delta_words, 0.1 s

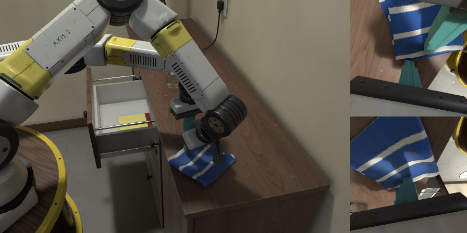R 41 632 690, -29 83 48, -86 1 -52, 0. L 43 640 758, -1 100 0, -90 0 -44, 0. Camera 884, 0 60 80, 100 0 0

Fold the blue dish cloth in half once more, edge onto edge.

R left 1 down 3 away 2 tipaway 0 L down 2 open 1
